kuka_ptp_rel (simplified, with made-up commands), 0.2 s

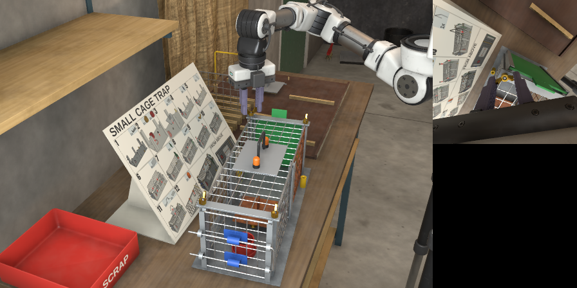R joints 32 104 -74 111 -71 99 -53, 634 192 182, 0 0 -100, -71 -71 0, 31. Torso joints 581. Base. Camera 257 1240 732, 36 -78 -51, -91 -40 -2

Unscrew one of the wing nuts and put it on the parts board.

PTP_REL {A1 0.39, A2 0.47, A3 -0.44, A4 -0.08, A5 0.46, A6 -0.80, A7 -22.78}
GRIP(0.4)
SET_torso({t1 0.9})
